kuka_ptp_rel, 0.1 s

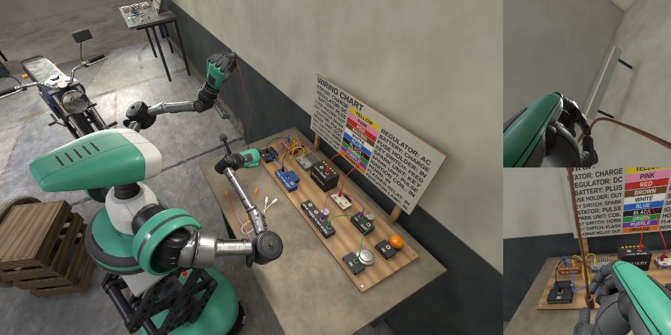R joints 68 39 -55 125 23 -87 113, 554 -47 194, 45 54 -71, 82 -57 8, 11, tips 18 28 106, 17 66 107, 7 43 74, -10 40 66, -22 39 59. L joints 116 32 -82 97 -56 -46 94, 575 -19 626, 87 -17 46, 49 42 -77, 0, tips 18 -35 106, 19 -55 108, 6 -45 63, -10 -43 56, -22 -42 51. Torso joints 205. Base. Camera 0 -680 984, 46 52 -72, 69 -72 -8

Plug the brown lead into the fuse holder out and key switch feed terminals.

R: GRIP(11.5)
L: GRIP(0.6)
